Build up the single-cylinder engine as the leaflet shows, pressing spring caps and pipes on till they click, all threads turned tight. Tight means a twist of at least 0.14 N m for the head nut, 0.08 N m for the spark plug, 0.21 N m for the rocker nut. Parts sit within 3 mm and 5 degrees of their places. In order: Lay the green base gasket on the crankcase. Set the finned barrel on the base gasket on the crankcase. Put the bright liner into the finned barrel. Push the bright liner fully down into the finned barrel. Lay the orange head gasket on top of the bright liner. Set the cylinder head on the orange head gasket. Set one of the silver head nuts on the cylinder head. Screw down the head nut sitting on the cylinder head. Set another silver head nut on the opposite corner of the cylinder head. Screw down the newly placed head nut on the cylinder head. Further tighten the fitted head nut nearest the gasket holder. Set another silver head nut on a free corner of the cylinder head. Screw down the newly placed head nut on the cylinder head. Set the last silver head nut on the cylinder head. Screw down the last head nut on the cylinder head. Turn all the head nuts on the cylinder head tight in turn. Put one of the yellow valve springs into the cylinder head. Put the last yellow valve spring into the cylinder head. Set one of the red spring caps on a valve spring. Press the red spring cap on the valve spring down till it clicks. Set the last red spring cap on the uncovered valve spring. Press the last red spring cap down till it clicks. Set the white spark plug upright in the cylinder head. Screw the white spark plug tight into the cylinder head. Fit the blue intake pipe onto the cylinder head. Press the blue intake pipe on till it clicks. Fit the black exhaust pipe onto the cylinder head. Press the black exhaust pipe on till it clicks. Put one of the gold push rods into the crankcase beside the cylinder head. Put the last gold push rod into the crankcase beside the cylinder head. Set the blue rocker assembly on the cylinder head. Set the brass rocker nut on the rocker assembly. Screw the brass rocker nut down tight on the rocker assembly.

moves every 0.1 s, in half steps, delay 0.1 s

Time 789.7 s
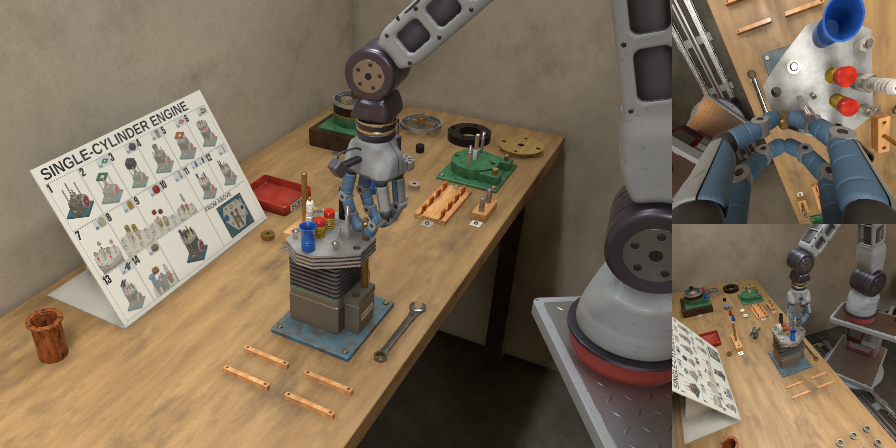C531 R517643484500600500430500571008t519488647i518512646m482507646r482493646e583520455

Rt500499500
Ri500501500m500500499r500500499
Rt500497500i500503500m500502500r500498500
Rt500493499i500507500m500509500r500492500
Rt500493500i500507500m500510501r500490501
Rt500496500i500504500
Rt500500501i500501501r500494501
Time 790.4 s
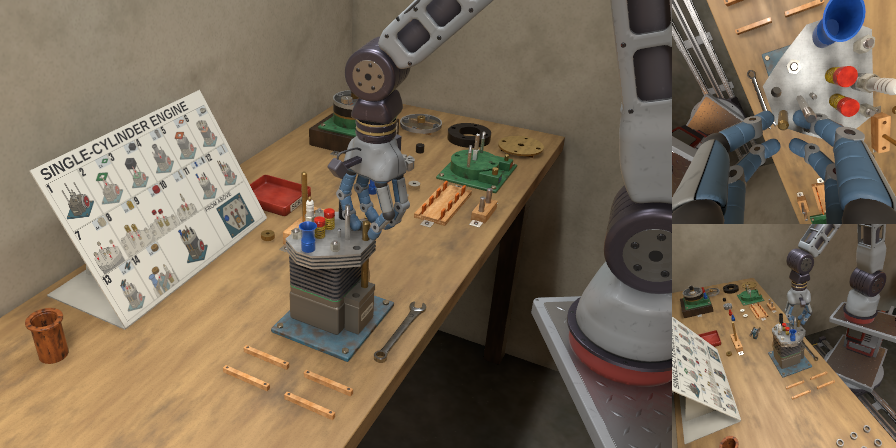C531 R517643484500600500430500571022t519481646i518519646m482516646r482485646e583520455

Rt500501500i500499500m500502500r500497500
hold
Ri500499500m500501500
hold
hold
R500478500t500498500i500502500m500502500r500498500
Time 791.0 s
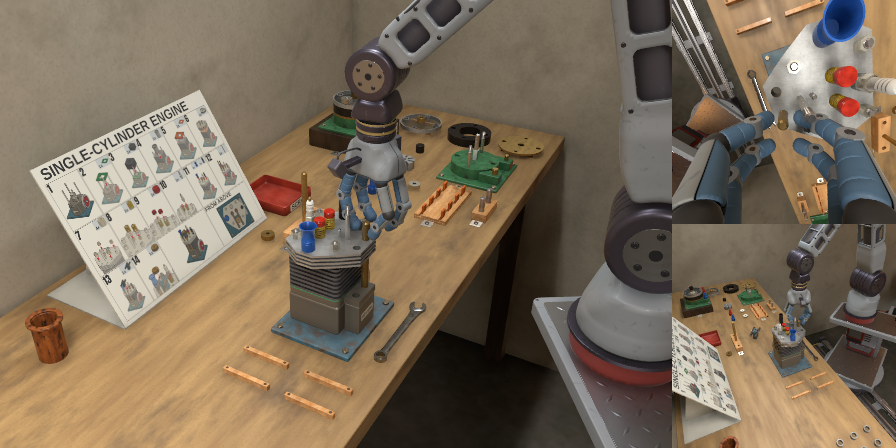C531 R517643484500600500430500571020t519482646i518519647m482518646r482482646e583520455

R500452500t500497500m500503500
R499420502r500498500
R496406509500502500500
R487422537500508500500
R474460569500514500500
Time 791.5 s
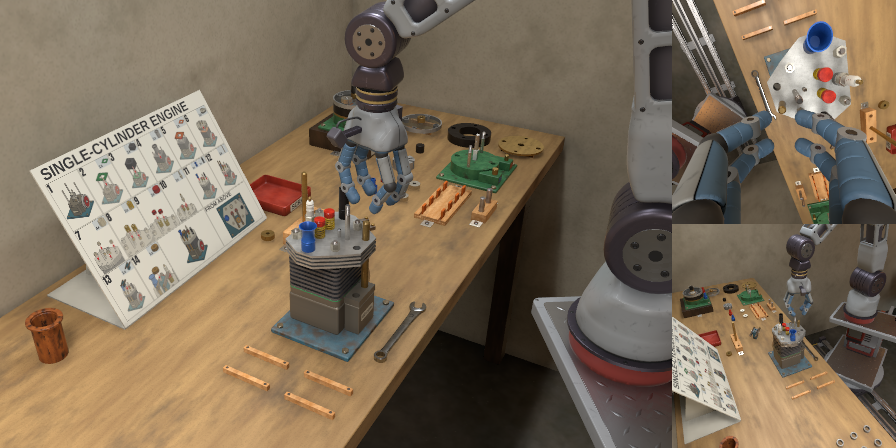C531 R516625487500600500431500573025t519479646i518520647m482521646r482480647e591518451

R463502599500520500500
R458526614500524500500
R455540622500526500500
R455542622502526501500
R456542620503524499500
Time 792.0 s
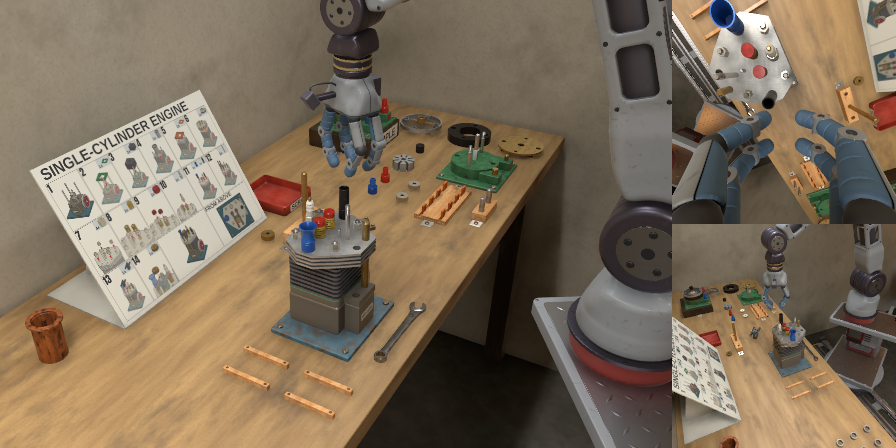C531 R506629513500600499446501584025t519479646i518520647m482521646r482480647e574524467

R455542622503524499500
R455540622502526501500
R456542620502526501500
R459544612502524501500
R465548597502520501500
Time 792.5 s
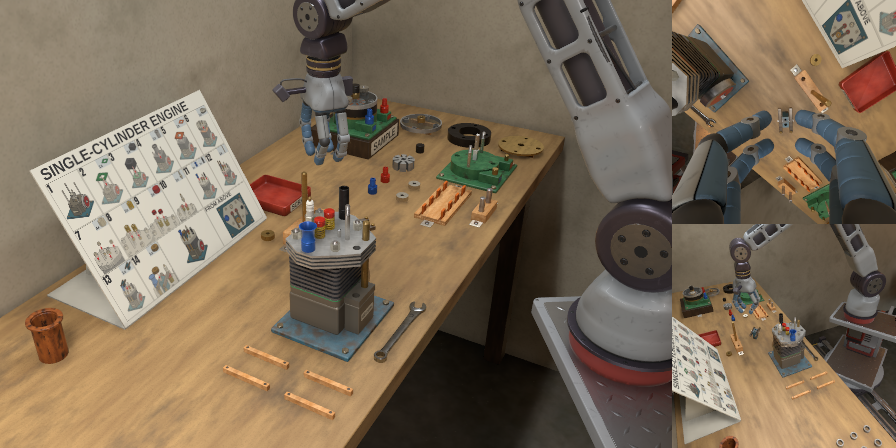C531 R494641547501600500468500595025t519479646i518520647m482521646r482480647e557540489

R477548565502512501500
R487546530502506501500
R497528508
hold
hold
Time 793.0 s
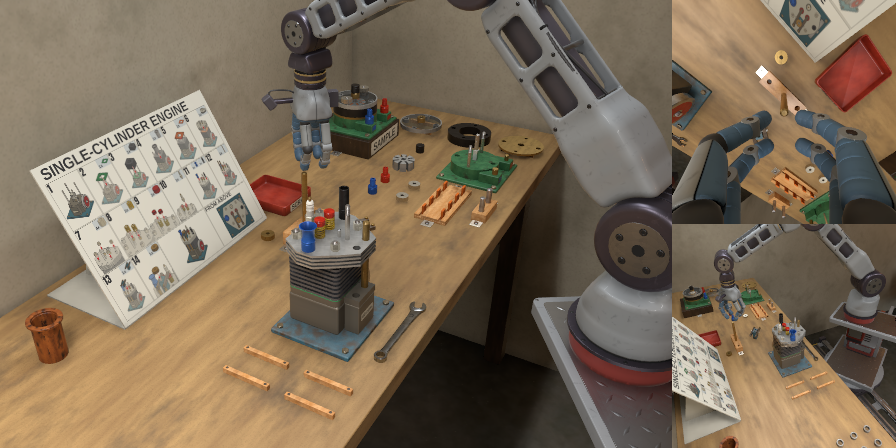C531 R491650556500600500474500597025t519479646i518520647m482521646r482480647e553548496

R498500499
hold
hold
hold
R501518503498500499500
R501536503
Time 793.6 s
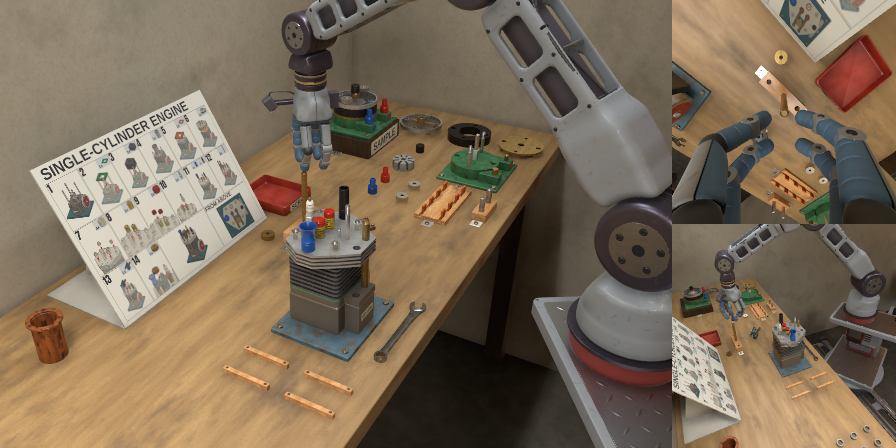C531 R491650556500600501474499597025t519479646i518520647m482521646r482480647e552548496

R501546503
R500536500499500502500
R500524500
hold
hold
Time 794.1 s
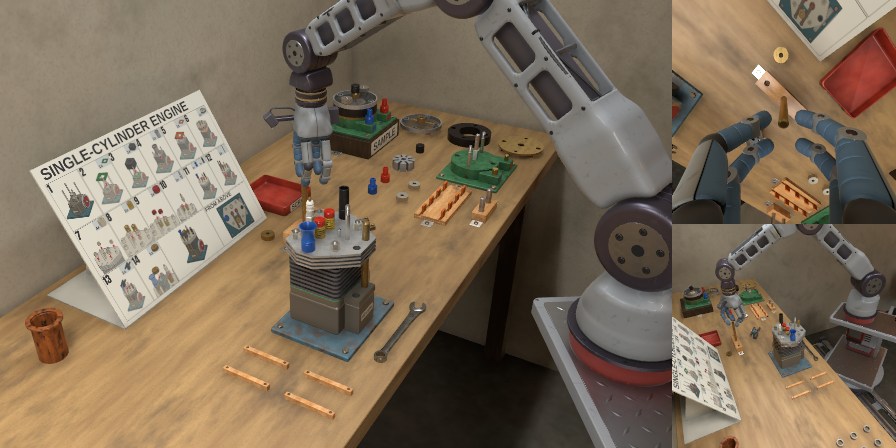C531 R491659556500600499474501597025t519479646i518520647m482521646r482480647e550552498

hold
Rt500503500i500497500m500497500r500503500
Rt500504500i500495500m500495500r500505500
Rt500504500
Rt500504500i500495500m500495500r500505500
Rt500504500i500495500m500495500r500505500
Rt500504500i500495500m500495500r500505500
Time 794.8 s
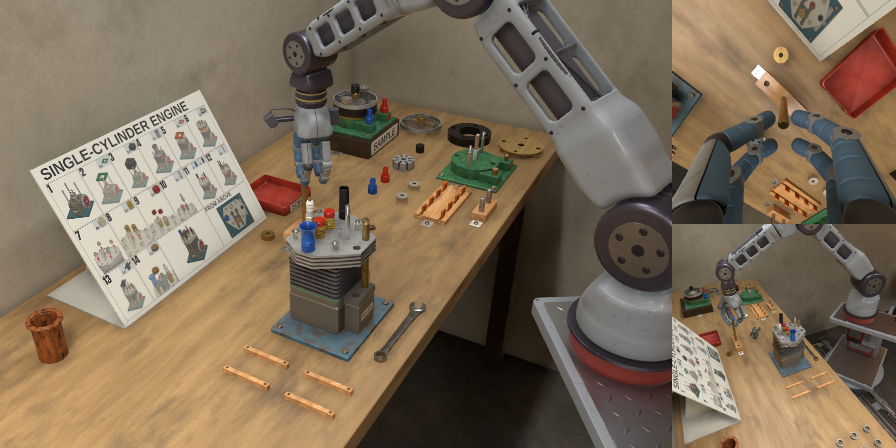C531 R491659556500600499474501597012t519486646i518514647m482514647r482486647e551551498

Rt500504500i500495500m500495500r500505500
Rt500504500i500495500m500495500r500505500
Rt500499500i500499500m500495500r500505500
Rt500499500m500495500r500505500
Ri500500499m500495500r500505500
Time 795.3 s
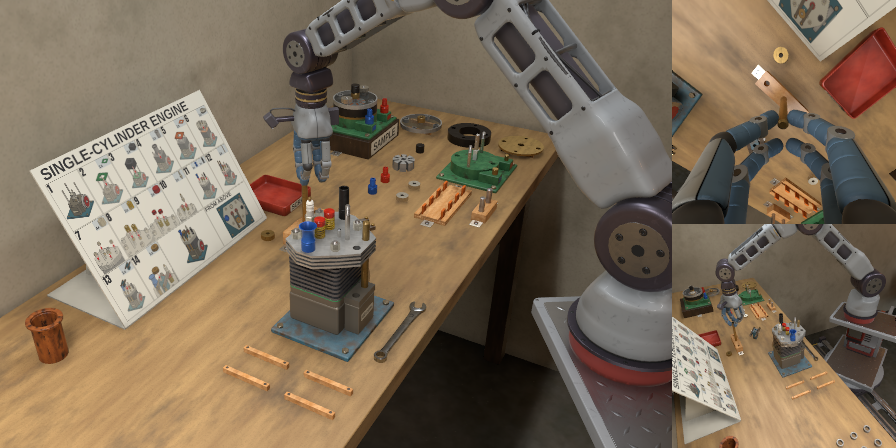C531 R491659556500600499474501597010t519486647i518512647m482507647r482493647e551551498

Rt500508497i500490496m500493496r500508496
Rt500514494i500480491m500484491r500516491
Rt500519492i500474487m500477486r500523486
Rt500517492m500478487r500521487
Rm500479488
hold
Rt500511495i500482492m500486493r500514493
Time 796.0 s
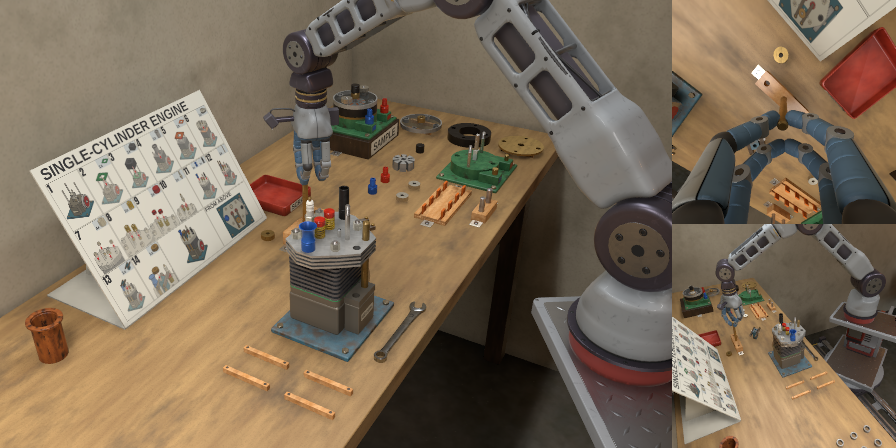C531 R491659556500600499474501597005t519489646i518510646m482506645r482495645e551551498

Rt500507497i500489495m500492496r500508496
R500488500
R500470500i500488495
R500438500
R500406500
R500380500
R499372497
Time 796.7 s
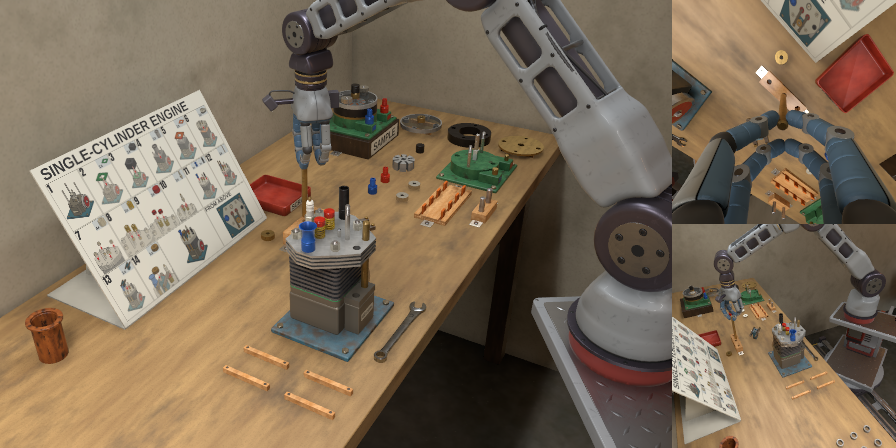C531 R491644556500600499474501597006t519488646i518510646m482506645r482495645e555545494

R503374485500508500500
R509382462500520500500t500509496i500485494m500489495r500511495
R517398434498536499500t500511495i500483492m500486493r500513493
R524420409498548499500t500513495i500481491m500484492r500515492
R526440392498556499500t500514493i500479489m500482490r500518490
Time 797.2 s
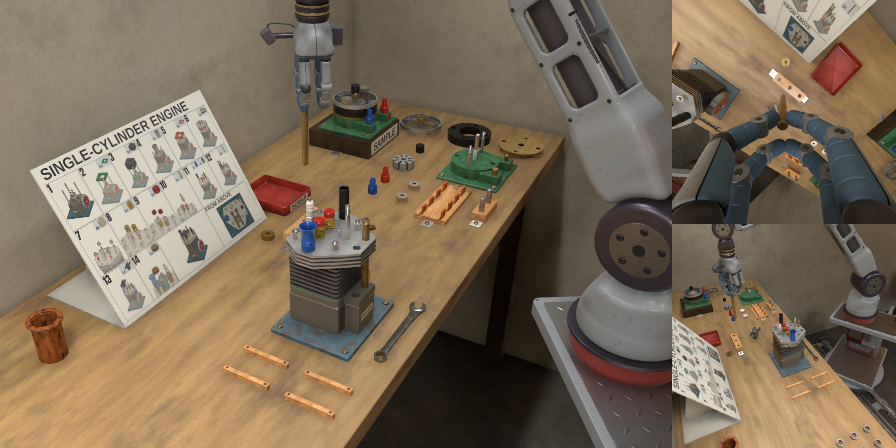C531 R493614546500600499492501600005t519488646i518510646m482506645r482495645e564534482

R529454384500562500500t500515493i500478489m500481490r500519490
R530464380498564499500t500516492i500475487m500479488r500521488
R531470378498566499500
R529472377498566499500t500512494
R529472377498566499500i500482490
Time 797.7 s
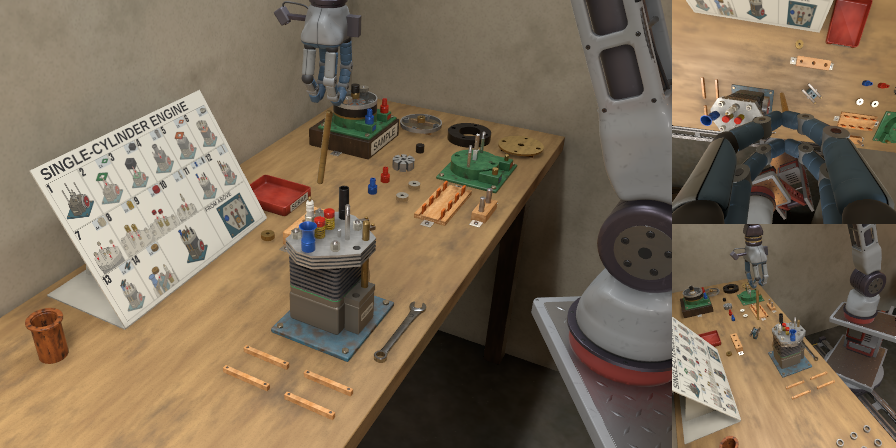C531 R501603512500600500552500586000t519493644i518503644m482506645r482495645e579521462

R529472377498566499500t500498503i500502503m500500502r500500502
R531472378498566499500t500500502i500501502m500498501
R531482381498564499500t500501502i500500502m500498501r500501501
R529502384498562499500t500503500i500499500m500498499
R524534402497552501500t500508497i500489495m500488495r500513494
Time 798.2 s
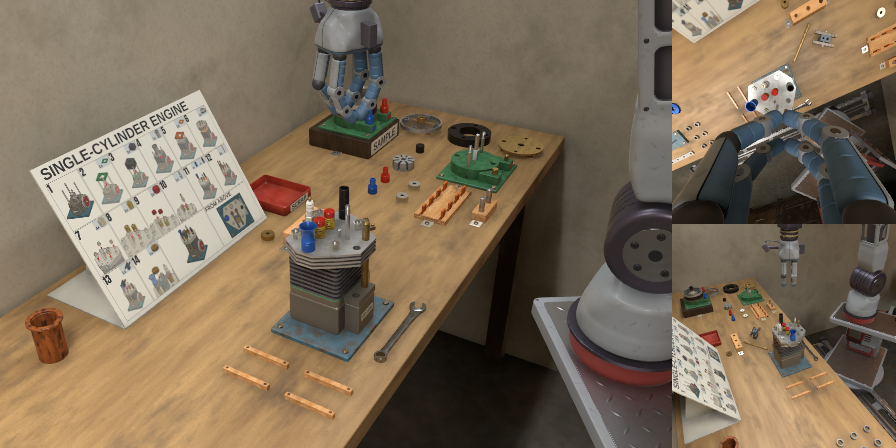C531 R509598481501600500590499543000t519492647i518506647m482507647r482493647e596517448

R513538446499530502500t500514493i500479489m500479489r500522489
R503522485t500506496i500489495m500489495r500511495
R500504500498502499500t500503499i500494498m500494498r500507498
Rt500502499i500495498m500495498r500505498
hold
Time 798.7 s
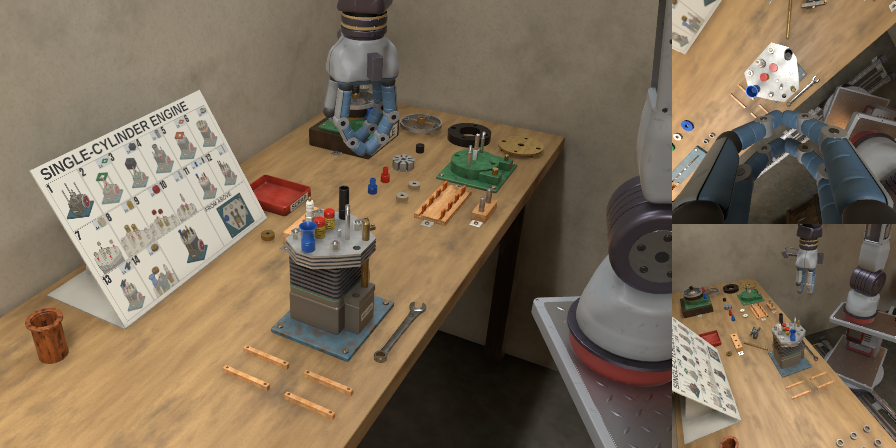C531 R511603474501600500595500531000t519492647i518505647m482506647r482494647e598516447

R500496500i500496498m500495497r500505497
R499486504500494500500t500499499i500501499m500500498r500500498
R498480511500482500500t500492499i500510500m500509499r500491499
R493496527500456500500t500488500i500515500m500513500r500486500
R489522544500430500500
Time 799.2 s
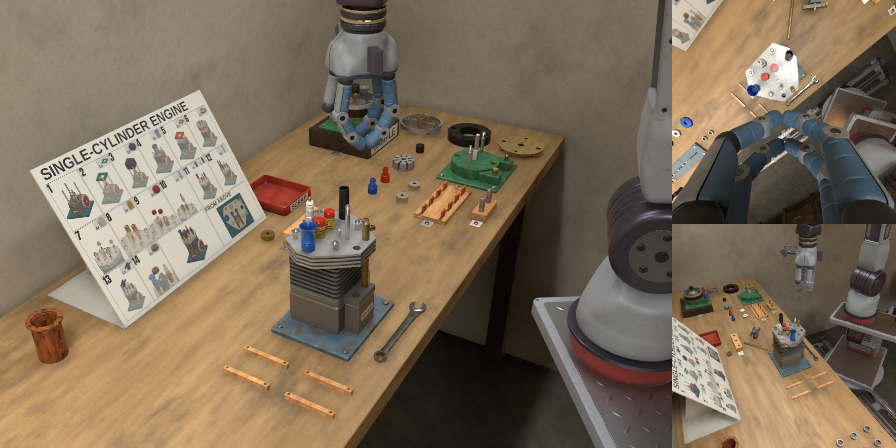C531 R511600475500600500592500539004t519488646i518509646m482510646r482491646e597517447

R487540557500414500500
R487546561500406500500t500499500i500503500
R487550561502404501500r500499500
R485550560502402501500
R485548560502402501500m500499500r500501500
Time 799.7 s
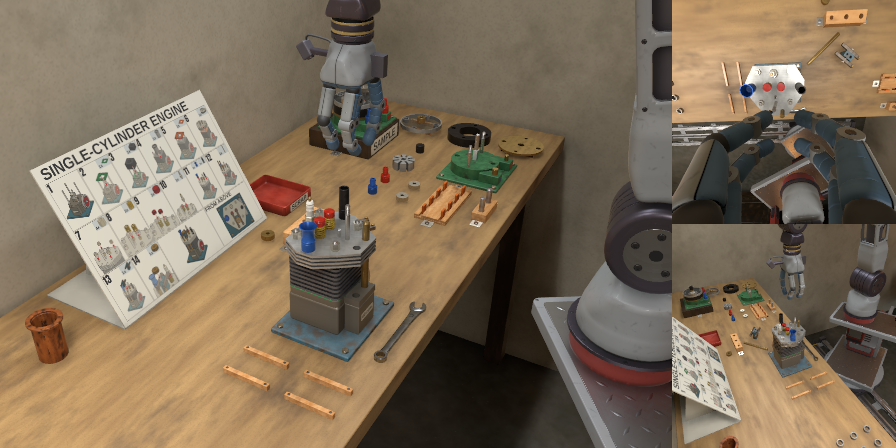C531 R507612492501600499528500596023t519481647i518519646m482520647r482480647e587518453

R485548560500402500500
R487548561500402500500
R487548561502402501500
R487548561502404501500
R486550559502404501500
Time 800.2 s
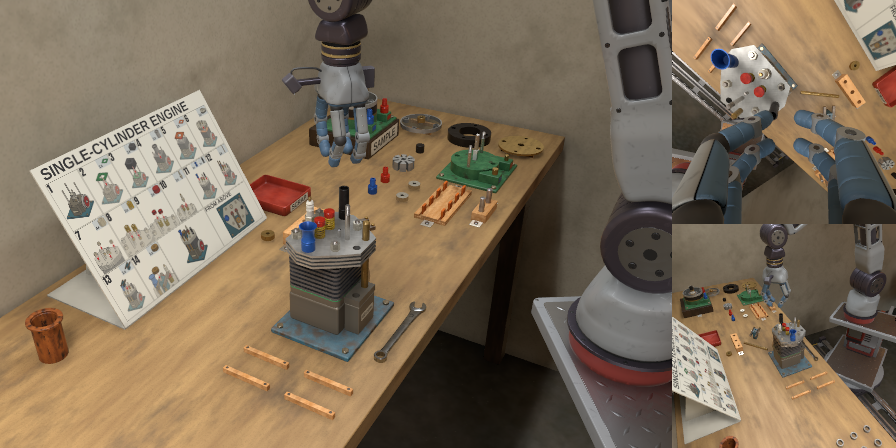C531 R504624506500600499451501587023t519481647i518519646m482519647r482481647e576523463

R485554560500402500500
R486560559500404500500
R485576560502406501500
R487592557502410501500
R489612548502422501500
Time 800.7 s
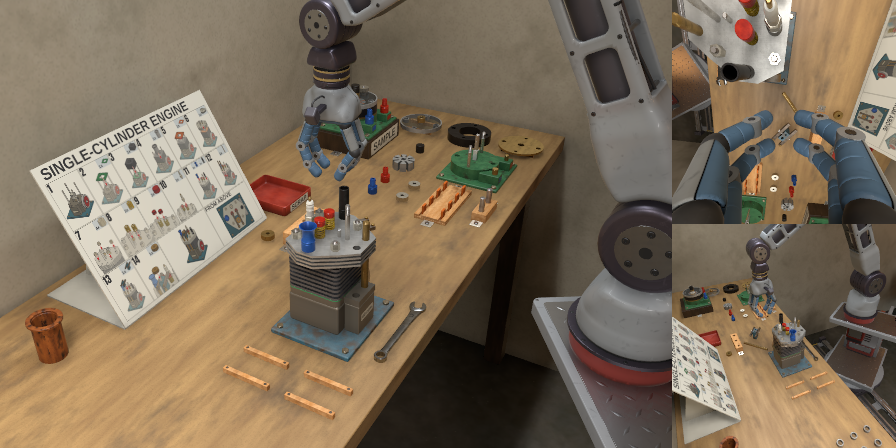C531 R500640522500600499402501521023t519481647i518519646m482519647r482481647e564531475

R491622538502438501500
R495626525502458501500
R497620515500476500500
R501594506500490500500
R502564501
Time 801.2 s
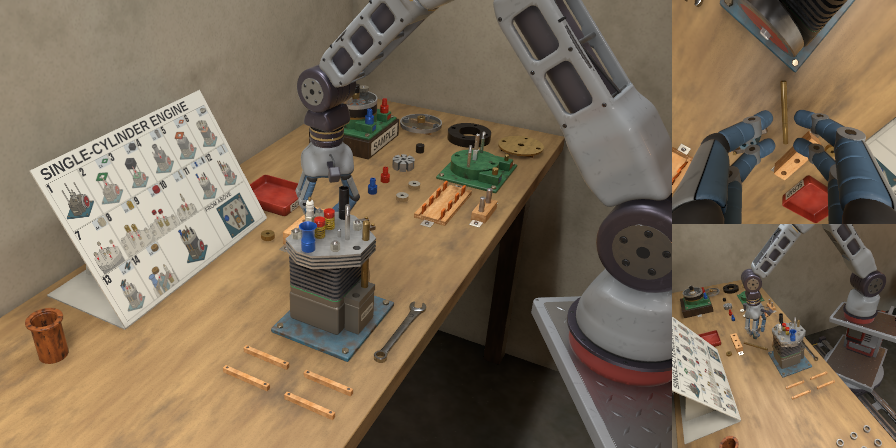C531 R499673529501600499402500479023t519481647i518519646m482519647r482481647e551544488

R500530500
hold
hold
hold
hold
R501516496
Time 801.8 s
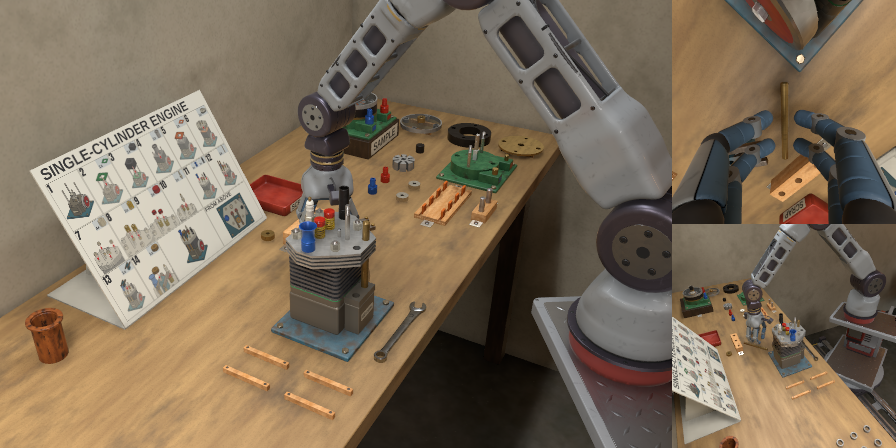C531 R499677529500600499402500479023t519481647i518519646m482519647r482481647e549546489

R500532490
R500544490501502498500
R500544493
R501540496500502500500
R499530497
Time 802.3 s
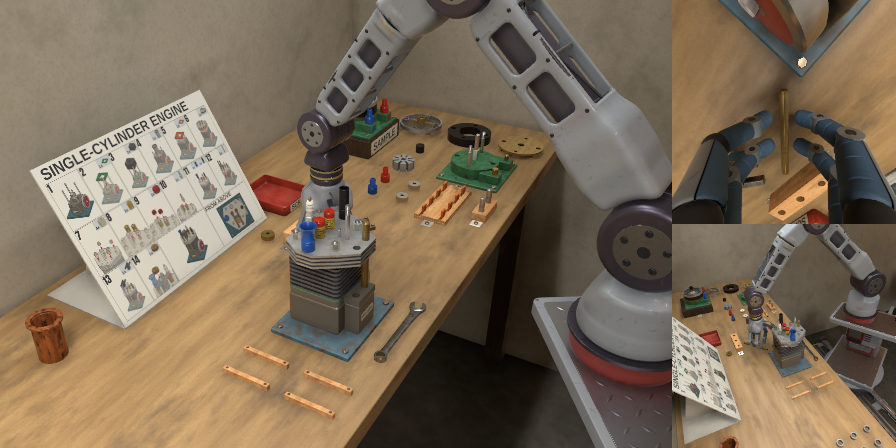C531 R499686527501600500402501480023t519481647i518519646m482519647r482481647e545551491

hold
R500506500
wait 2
Rt500504500i500497500m500497500r500503500
Rt500505500i500496500m500495500r500505500
hold
Rt500505500i500496500m500495500r500505500
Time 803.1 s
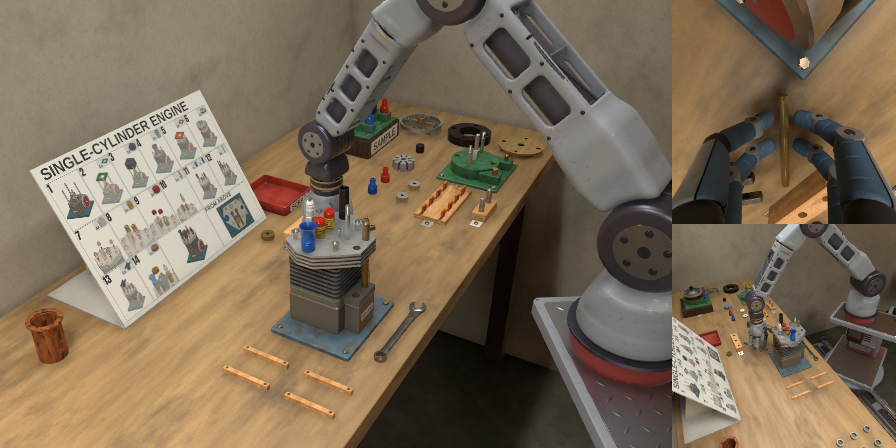C531 R499689527501600500402501480016t519484647i518516646m482515646r482484647e544552491

Rt500505500i500496500m500495500r500505500
Rt500505500i500496500m500495500r500505500
Rt500505500i500496500m500495500r500505500
Rt500501500i500495500m500500499r500501500
Rt500505498i500495498m500494497r500506497
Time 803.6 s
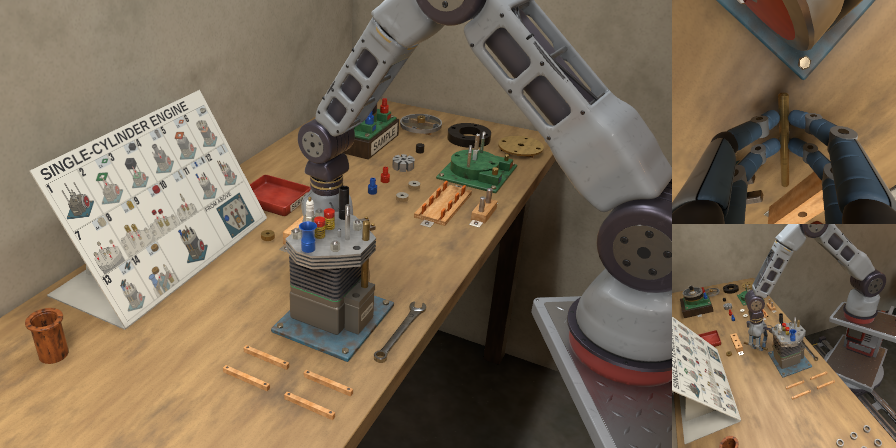C531 R499688527501600500402501480008t519488647i518512647m482512647r482488647e544552491

Rt500512494i500484492m500483492r500517492
Rt500519490i500475486m500473486r500527485
Rt500520489i500473484m500471484r500529484
Rm500472485
Ri500474486r500527485
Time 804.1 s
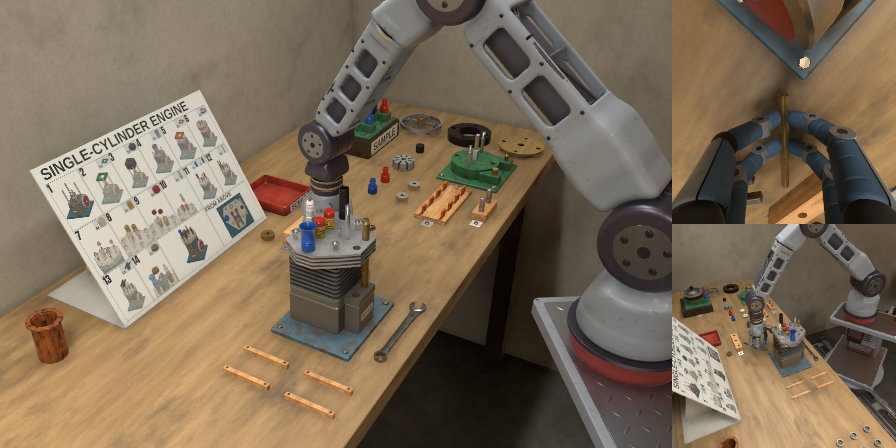C531 R499689527501600500402501480004t519490646i518510645m482510646r482490646e544552491

hold
hold
R500488500
R501470503
R499456504t500514493i500478488m500476487r500524486
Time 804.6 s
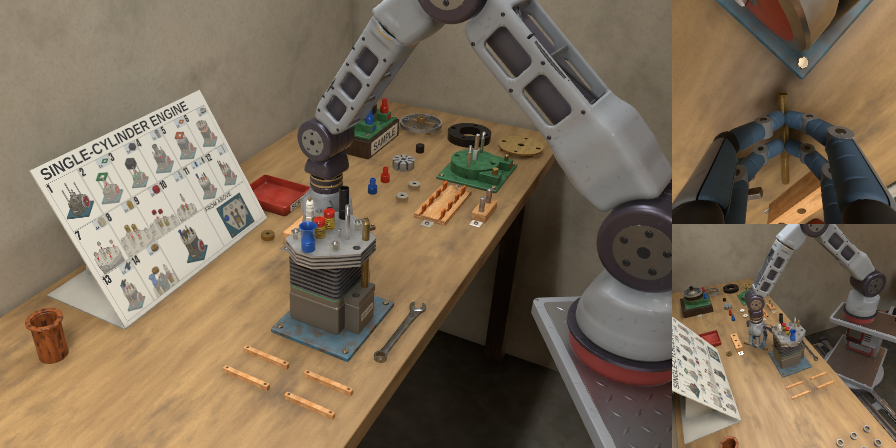C531 R499685527501600500402501480000t519496643i518506644m482505644r482495644e546550491

R498448506r500522488
R497434508t499513493i500478488m500478487r500523487
R496428512494506498500t499496503i500503503m500502503r500498503
R493434527473522496500t500498503i500501503m500500503r500500503
R489448541449540496500t500499503i500499502r500501502
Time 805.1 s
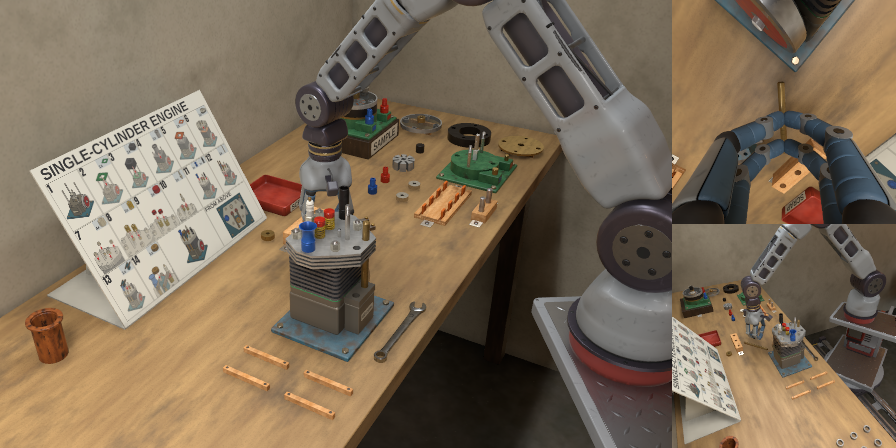C531 R498670530502600493401501487000t518493646i518508646m482507646r482493646e551545490

R486462549434552501500t500503501i500496501m500497500r500503500
R487472547431556505500t500507497i500489496m500489495r500512495
R493488532452538506500t500515492i500478488m500477488r500523488
R496498512t500513493i500480489m500479489r500521489
Rt500506498i500491496m500489496r500511496
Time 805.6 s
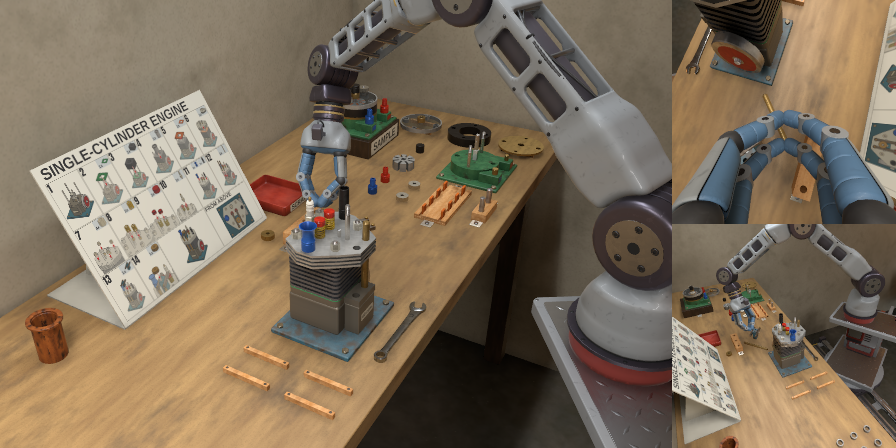C531 R495663538489587452402500521000t518495646i518506647m482505647r482495647e553557507

Rt500502499i500495498m500494498r500506498
R500500500i500496498m500495498
Rt500497500i500502500m500500499r500500499
Rt500480505i500522505m500521505r500479505
Rt500454506i500546506m500542506r500457506
Rt500442501i500559501m500556502r500437500
Rt500455497i500544498m500551496
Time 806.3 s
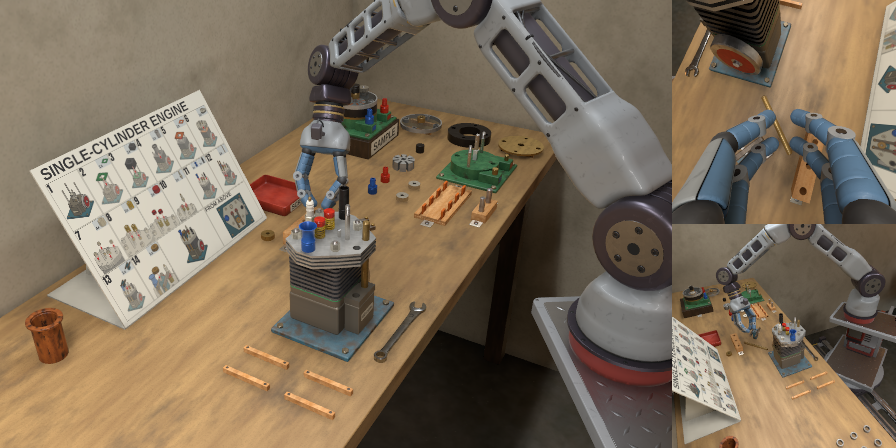C531 R495663538489587452402500521074t518454653i518544654m482541654r482458654e553557507

Rt500472494i500531493m500534493r500467493
Rt500489496r500486495
Rt500494497
Rt500500499i500502499m500501499r500500499
R501504496506494499500t500504499i500496499m500496499r500504499
